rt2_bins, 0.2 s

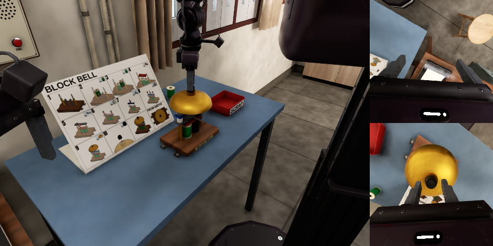R 380 -142 1048, 0 -1 -100, -19 98 0, 43. L 450 441 1158, 0 0 -100, 0 100 0, 110. Base. Camera 180 572 1382, 25 -79 -56, -96 -29 0

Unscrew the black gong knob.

0 128 128 121 128 128 128 156 128 128 128 128 128 128 0 128 128 128
